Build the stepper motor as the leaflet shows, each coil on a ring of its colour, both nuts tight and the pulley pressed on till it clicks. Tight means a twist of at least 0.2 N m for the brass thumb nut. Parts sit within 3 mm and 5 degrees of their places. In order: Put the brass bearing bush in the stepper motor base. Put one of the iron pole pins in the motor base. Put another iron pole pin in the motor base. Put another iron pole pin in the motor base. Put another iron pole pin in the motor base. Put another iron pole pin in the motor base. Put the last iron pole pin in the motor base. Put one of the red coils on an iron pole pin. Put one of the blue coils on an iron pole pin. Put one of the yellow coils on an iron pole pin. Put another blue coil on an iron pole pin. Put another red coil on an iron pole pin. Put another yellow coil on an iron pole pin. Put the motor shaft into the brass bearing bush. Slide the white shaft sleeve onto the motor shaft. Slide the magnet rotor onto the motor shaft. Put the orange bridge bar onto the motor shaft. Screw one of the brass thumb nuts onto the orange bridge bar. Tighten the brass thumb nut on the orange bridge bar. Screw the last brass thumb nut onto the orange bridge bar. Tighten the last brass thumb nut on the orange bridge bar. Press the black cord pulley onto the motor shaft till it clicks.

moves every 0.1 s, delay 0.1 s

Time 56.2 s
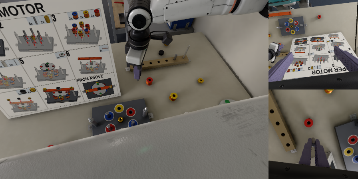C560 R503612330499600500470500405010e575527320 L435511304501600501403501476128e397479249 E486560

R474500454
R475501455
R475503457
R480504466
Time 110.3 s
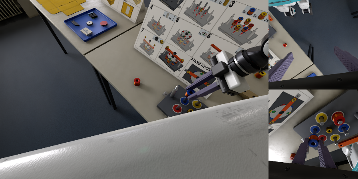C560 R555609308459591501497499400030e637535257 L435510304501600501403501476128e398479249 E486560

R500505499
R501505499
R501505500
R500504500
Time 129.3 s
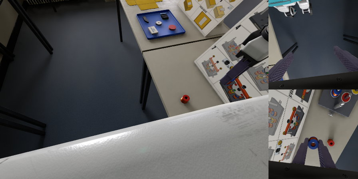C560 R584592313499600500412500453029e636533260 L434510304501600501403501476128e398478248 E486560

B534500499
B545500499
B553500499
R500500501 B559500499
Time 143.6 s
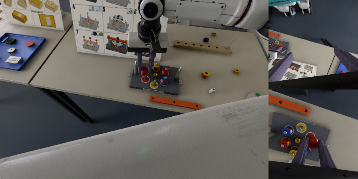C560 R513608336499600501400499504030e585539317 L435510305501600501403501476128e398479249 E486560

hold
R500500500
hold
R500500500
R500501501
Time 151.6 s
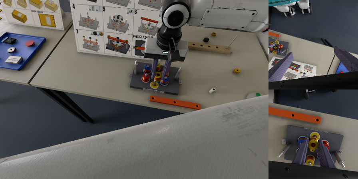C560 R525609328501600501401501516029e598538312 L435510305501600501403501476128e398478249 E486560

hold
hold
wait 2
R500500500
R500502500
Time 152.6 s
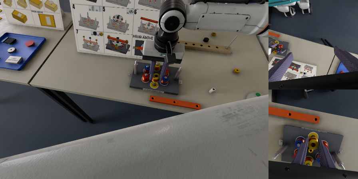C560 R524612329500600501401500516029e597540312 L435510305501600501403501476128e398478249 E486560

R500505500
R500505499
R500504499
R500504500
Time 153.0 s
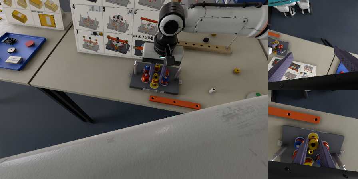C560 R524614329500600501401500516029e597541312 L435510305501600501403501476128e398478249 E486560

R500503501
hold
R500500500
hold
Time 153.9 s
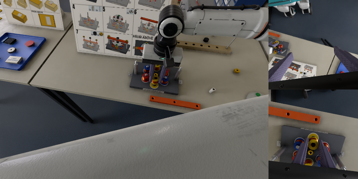C560 R524617329500600501401500516029e597542312 L435510305501600501403501476128e398478249 E486560

R500512501500500500515
R500506501501500500512
hold
hold
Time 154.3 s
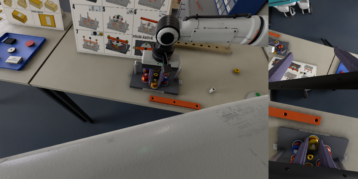C560 R524622329500600501401500516029e596545312 L435510305501600501403501476128e398478249 E486560

hold
hold
R500498499
R500488500
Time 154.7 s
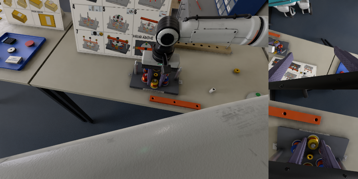C560 R524622329500600501401500516041e597545312 L435510305501600501403501476128e398478249 E486560

R502476502
R511472510
R521474521501500500483
R529482530502500500500
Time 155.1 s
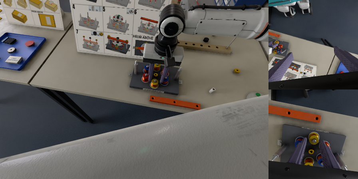C560 R526614331500600502401500516041e599541311 L435510305501600501403501476128e398478249 E486560

R534489536503500499500e516490490
R536492539503500499500e514491491
R536492540503500499500
R536493537504500499500
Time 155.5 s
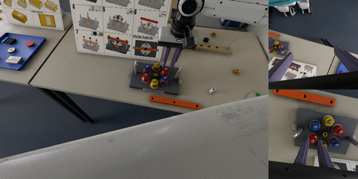C560 R540608346500600505401500516024e606537307 L435510305501600501403501476128e398478249 E486560

R538494535504500499500
R540493534504500499500
R541492534504500500500
R543493531504501500500
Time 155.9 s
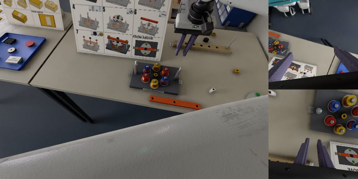C560 R557605362501600510401500516024e610536304 L435510305501600501403501476128e398479249 E486560

R544494528503501499500e507495494
R546494526503500499500e506494494
R547493525504500499500
R549493523504500499500
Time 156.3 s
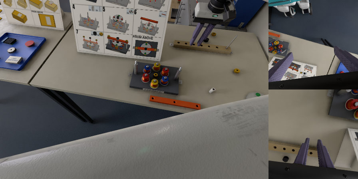C560 R577601374501599514401499516024e613534301 L435510305501600501403501476128e398478249 E486560

R550493519504500499500
R550493515504500499500
R550493512504500499500
R551494511503500499500
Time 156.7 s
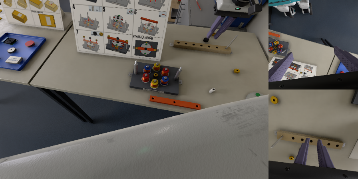C560 R599598383502598519401499516024e616534298 L435510305501600501403501476128e398479249 E486560

R552494512503501499500
R551495512504500499500e499496501
R548498510504500498500
R537502507
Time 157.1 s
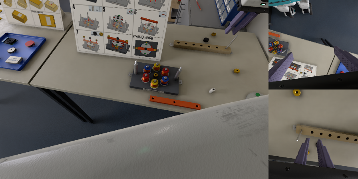C560 R621596388502597524401499516024e617534297 L435510305501600501403501476128e398479249 E486560

R523507505
R510505504501500499500
hold
R500500500
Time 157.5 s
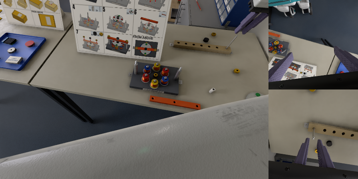C560 R633598390503597526401499516024e614534300 L435510305501600501403501476128e398478248 E486560

hold
R500502500
R500510500
R500520500
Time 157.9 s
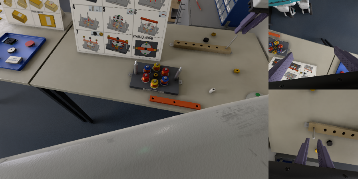C560 R633598390504596526401500516024e615534299 L435510305501600501403501476128e398478249 E486560

R500527501
R499529501
R499528500
R500525500
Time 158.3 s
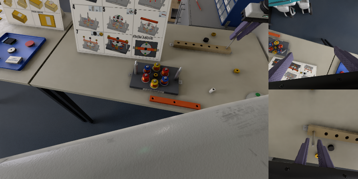C560 R633609390504596526401500516024e614539300 L435510305501600501403501476128e398478249 E486560

R500518500
R500511500
R500505500
R500502500
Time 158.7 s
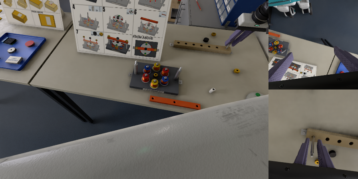C560 R633617390504596526401500516024e613542301 L435510305501600501403501476128e398478249 E486560

hold
R500500500500500500476
hold
hold
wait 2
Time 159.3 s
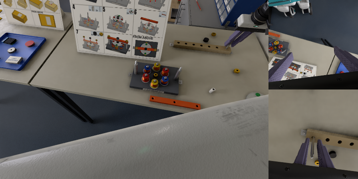C560 R633618390504596526401500516024e613542301 L435510305501600501403501476128e398479249 E486560

hold
R499498500
R499490500
R498481500
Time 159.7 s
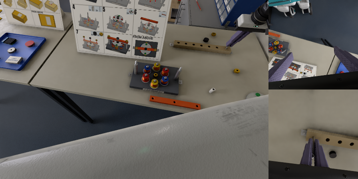C560 R633617390504596526401500516007e613542300 L435510305501600501403501476128e398479249 E486560

R490478496
R479480491e515488486
R466486484500499500500e519489480
R454491478500498501500
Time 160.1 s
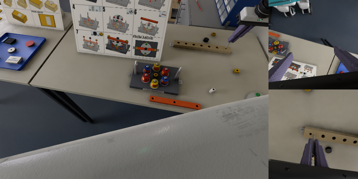C560 R628609388505596527401500516007e617538297 L435510305501600501403501476128e398479249 E486560

R449494476499498501500
R448494476499498501500
R448495477499498501500
R449495477499498501500
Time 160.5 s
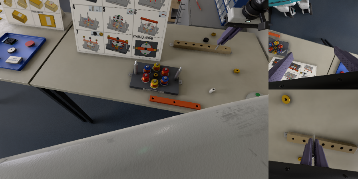C560 R607605379504596527401500514007e624536289 L435510305501600501403501476128e398479249 E486560

R450495476499498501500
R450495476499498501500e498497503
R450494477499498500500e495496507
R449494478499498500500
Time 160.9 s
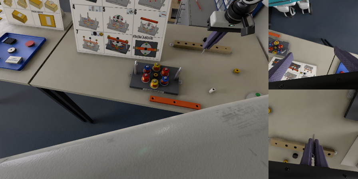C560 R585603368503596527401500511007e624536288 L435510305501600501403501476128e398478249 E486560

R448494478499498500500
R448494477500498501500
R449494477500498501500
R449495477e480497522
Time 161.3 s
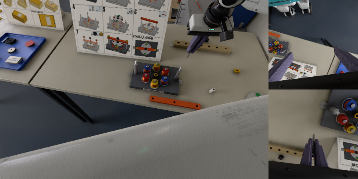C560 R562600358502596527400500508007e620536294 L435510305501600501403501476128e398478249 E486560

R449496478499498500500
R450498479
R453507479500498501500
R458517481500498501500
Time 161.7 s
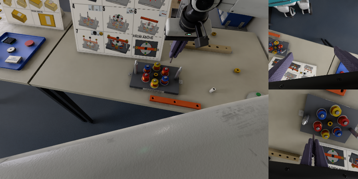C560 R540598349502596527400500506007e609534305 L435510304501600501403501476128e398478249 E486560

R473522487500498501500
R488522494
R496513498
R499504499
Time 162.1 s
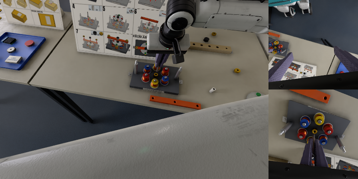C560 R527606343500596527400499504007e601539310 L435510305501600501403501476128e398478249 E486560

R500500500
hold
hold
hold
R500501500
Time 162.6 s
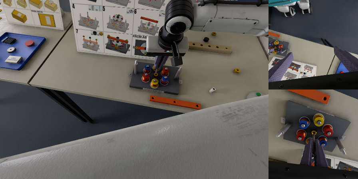C560 R527607343500596527400499503007e600539310 L435510305501600501403501476128e398478249 E486560

R499503499
R499504499
R500504499
R500505499
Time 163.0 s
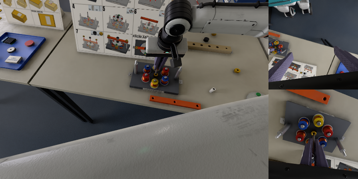C560 R527609342500596527400499503007e600540310 L435510305501600501403501476128e398478249 E486560

R500505499
R500505500
R500505500
R500506500
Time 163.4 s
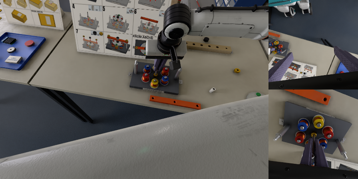C560 R527611342500596527400499503007e600541310 L435510305501600501403501476128e398478249 E486560

R500506501
R500504501
hold
R500500500
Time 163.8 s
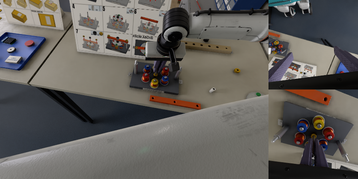C560 R527613342500596527400499503007e600542310 L435510305501600501403501476128e398478249 E486560

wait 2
R500505500e499498500
R500510500
R500509500
R500506500500500500515
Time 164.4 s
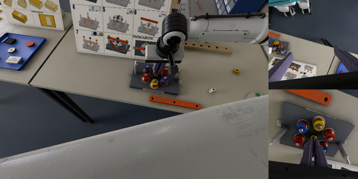C560 R527616342500596527400499503007e600543310 L435510305501600501403501476128e398478249 E486560

R500503500
hold
hold
hold
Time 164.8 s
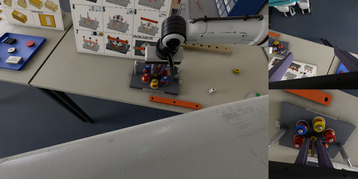C560 R527617342500596527400499503022e600543310 L435510305501600501403501476128e398479249 E486560

hold
R500498500
R500488500
R500476501
R500461501
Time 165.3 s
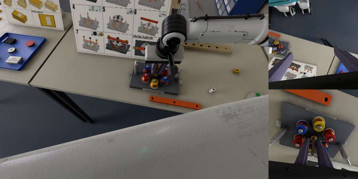C560 R527615342500596527400499503022e600543310 L435510305501600501403501476128e398478249 E486560

R503453498499500500510
R516462488497499500500
R532477479496498499500
R542495474495497499500
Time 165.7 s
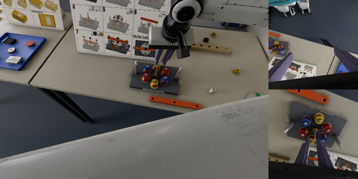C560 R530598340500597525400499503031e604536309 L435510305501600501403501476128e398478249 E486560

R545509472494497500500
R546514474494497500500
R548514477494497499500
R550516482494498499500
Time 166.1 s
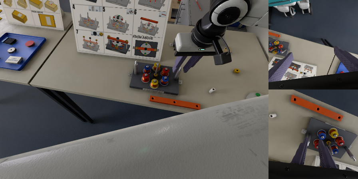C560 R549599329499598518400499498032e621536293 L435510305501600501403501476128e398479249 E486560

R551517487494498500500
R552516492494497499500
R552516496494497499500
R550519498494498499500
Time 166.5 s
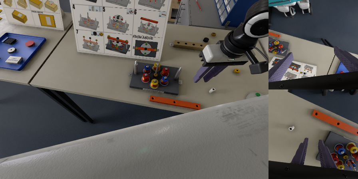C560 R571606323499600509400499494032e632535273 L435510305501600501403501476128e398479249 E486560

R546522498495498499500
R532523499496498499500
R517520500
R506512500499499499500
